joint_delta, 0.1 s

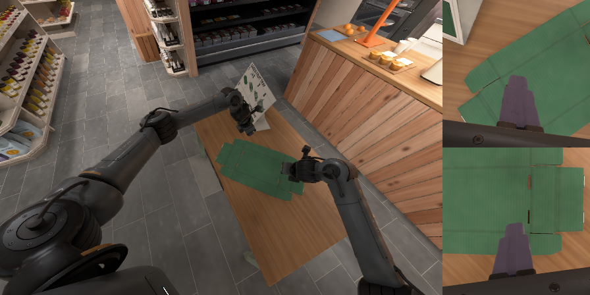R joints 64 11 -64 69 -70 -39 -81, 626 5 195, 37 20 -91, 47 -88 0, 0. L joints 67 34 -63 61 -65 -20 -101, 693 260 193, 39 -17 -91, -41 -91 0, 0. Torso joints 512. Base. Camera 212 46 831, 40 36 -84, 66 -75 0

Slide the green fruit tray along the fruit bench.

R503500503503492500505501 L503502502504495499504501 T475 B500500500
